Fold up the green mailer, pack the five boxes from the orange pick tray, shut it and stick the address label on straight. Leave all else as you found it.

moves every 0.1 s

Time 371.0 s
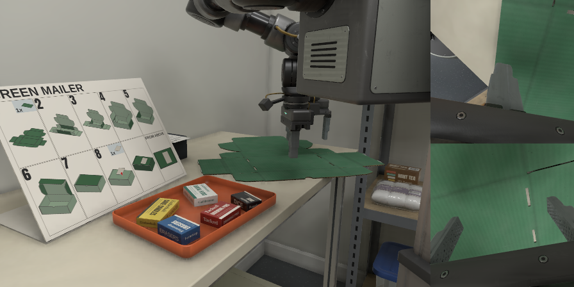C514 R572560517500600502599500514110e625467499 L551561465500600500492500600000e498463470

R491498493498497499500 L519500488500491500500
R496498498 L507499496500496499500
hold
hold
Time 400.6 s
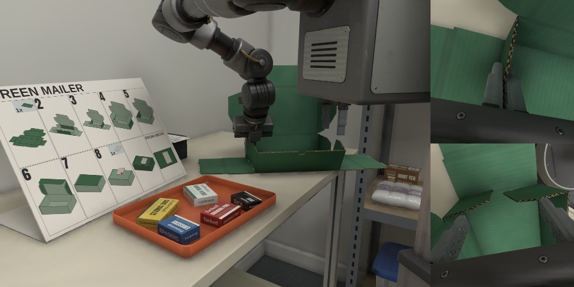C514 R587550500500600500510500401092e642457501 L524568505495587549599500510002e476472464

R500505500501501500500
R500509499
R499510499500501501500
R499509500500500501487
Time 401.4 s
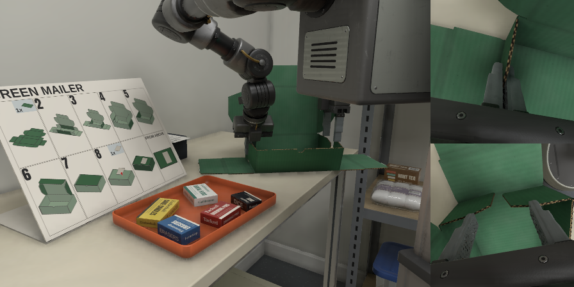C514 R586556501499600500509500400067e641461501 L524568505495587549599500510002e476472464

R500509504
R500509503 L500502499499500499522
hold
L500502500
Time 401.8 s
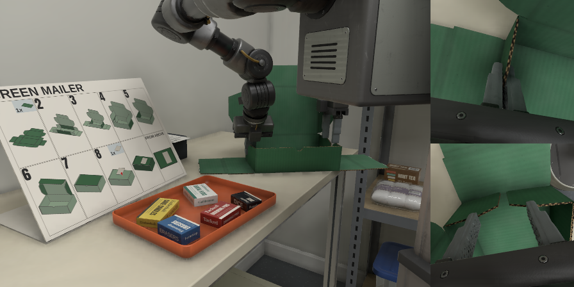C514 R586558503499600500509501400062e641461501 L524568505495587549599500510009e476472463

L500501501499500500500
hold
hold
L500498500
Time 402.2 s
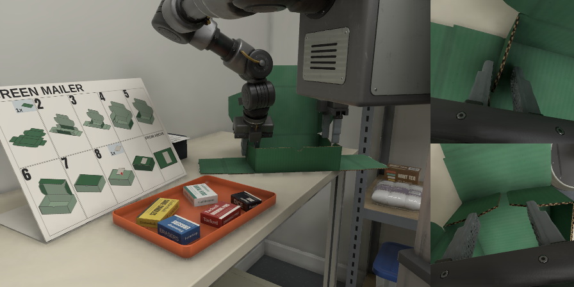C514 R586558503499600501509501400062e641461501 L524569505495587548599500510024e476473464

L500488494
L499476488500500500532
L489469485499500500500
L477471484498501500500
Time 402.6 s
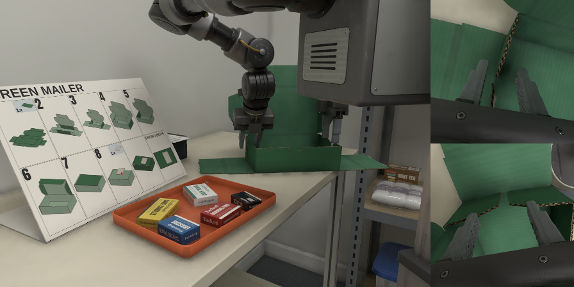C514 R586558503499600501509501400062e641461501 L523562501495587549599500510037e473466462

L462481489496501499500e461479476
L451493494494501497500e452488468
L452506498488502494500e453499465
L459514500483502490500
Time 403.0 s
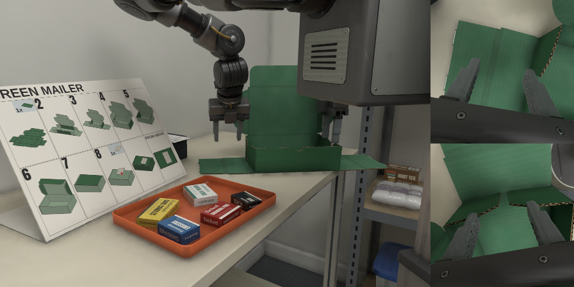C514 R586558503499600501509501400062e641461501 L507555497498591542600498509056e455461451

L468518501479503487500
L474520501478503485500
L480517501480503486500
L484513500484502489500
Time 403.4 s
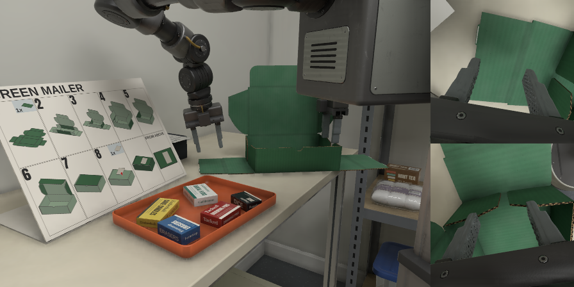C514 R586558503499600501509501400062e641461501 L493564497519598511598480508056e449466446

L492507500491501494500
hold
L501500500499500500500
L500500500
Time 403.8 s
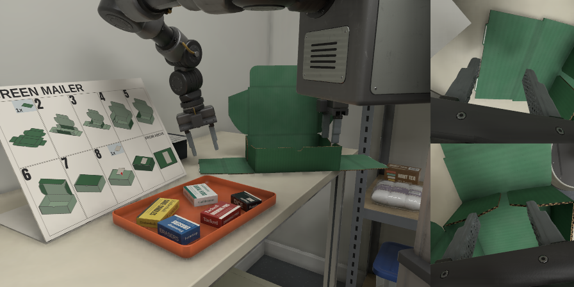C514 R586558503499600501509501400062e641461501 L491565497525597502597475509056e451467447

hold
L500501500500499500500
R503506499 L499504498500493500500
R506506500 L498508496500487499500
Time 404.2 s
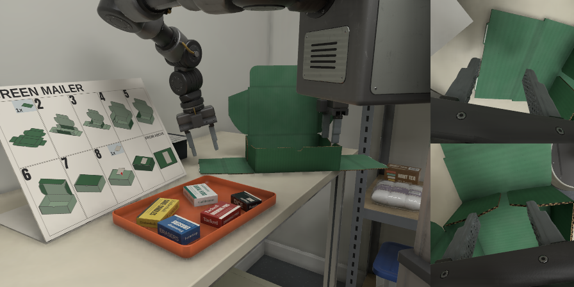C514 R586558503499600501509501400062e641461501 L491565497524597503596475510056e450468446

R508506500 L498510494500486499500
R509506500 L499511494500488499500
R509506500 L501512497500493499500
R508505500 L503512500501497498500
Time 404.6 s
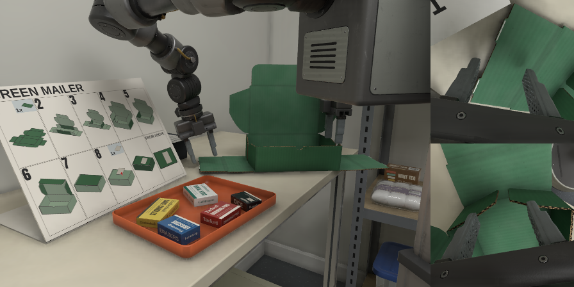C514 R589558503499600501509501400063e644461501 L490570494525597507592474528056e447472443

L508508501501499497500
L512502501501500496500
L511495501501500498500
L508491501500501501500
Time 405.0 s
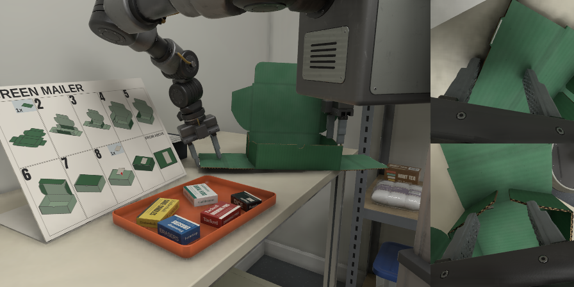C514 R590558503499600501509501400063e644461501 L493572494528595509591470529057e446474442

L509486504499504503500
L511482506499508504497e512483515
R498505499 L515479508499510504500e515481517
R494505499 L518480508499511502489e515483516
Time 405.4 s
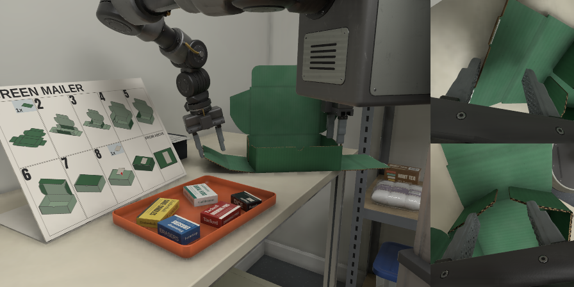C514 R590558503500600501509501400062e644461501 L497565496524597505595476521056e451468447

R490505498 L518491509500511498500e513493512
R490505498 L514505508500510495481
R493506499 L510512506501507494500
L505512503501503496481
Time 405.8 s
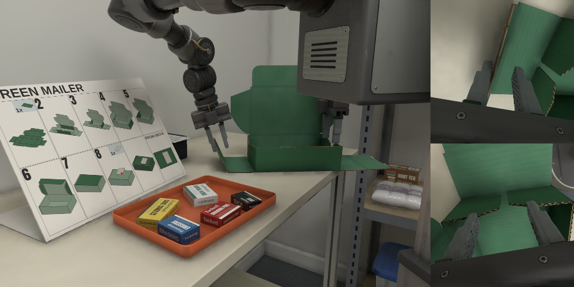C514 R586558503500600501509501400062e641461501 L502563498528596502596472509027e455467450

R500506500 L502511501
L499508501
L498505501
hold
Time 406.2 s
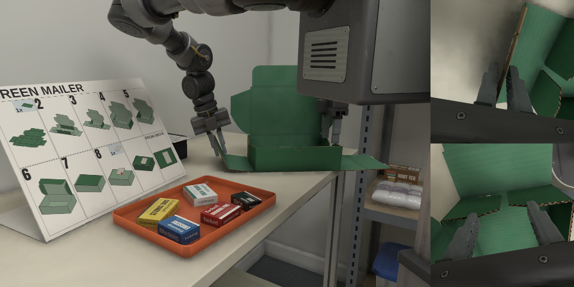C514 R586558503499600501509501400062e641461501 L503567498530595503595470507013e454470450

hold
L500500501500500500487
hold
hold
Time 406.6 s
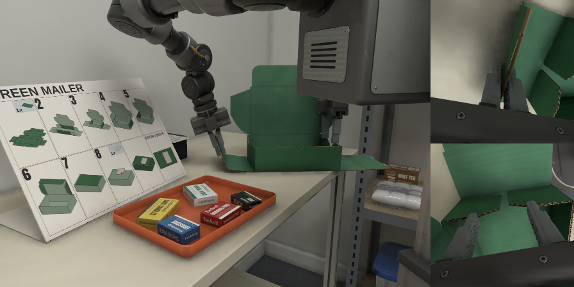C514 R586558503499600501509501400062e641461501 L503567498531595503595469507003e454470450

hold
hold
hold
R501507500 L500494507501500501514
L502487512503501501504
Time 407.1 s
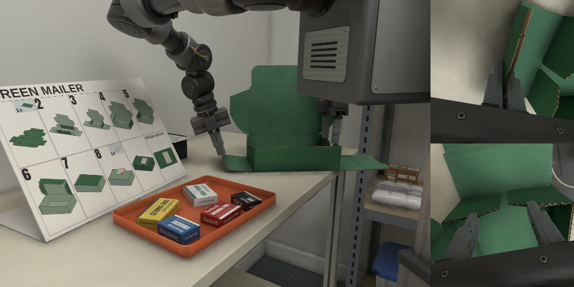C514 R586558503499600501509501400062e641461501 L503567498531595503595469506003e454470450

L505482512506500502500
L507481506508498503500
L511479504510496504500
L515479504512496506500
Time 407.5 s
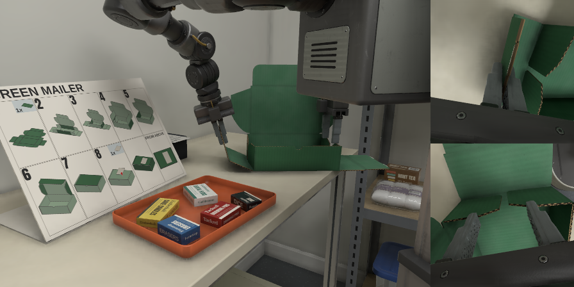C514 R586558503499600501509501400061e641461501 L505559502528595512596471504004e452465448

L521481505513497507500
R501507500 L525484506513497509526
L527488506512497510500
L528492506510498509533e528490521
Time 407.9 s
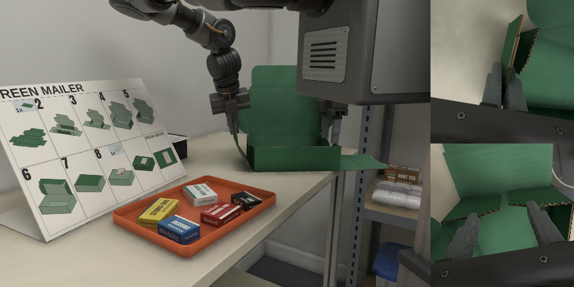C514 R586558503499600501509501400062e641462501 L514551503514593533599484504010e457461452

L529497505507499508500e532491522
L530500505505500506532
L531503504503500504500
L532505503501500503500
